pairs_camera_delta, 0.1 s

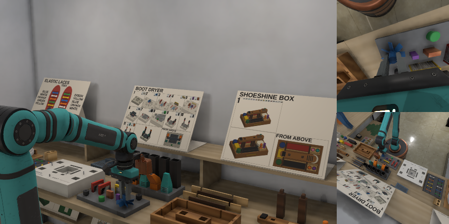R -172 337 1491, 0 98 19, -79 -12 60, 20. Camera 1461, 0 -98 -19

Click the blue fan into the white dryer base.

position x=-1 y=-21 z=-5 grip=-20
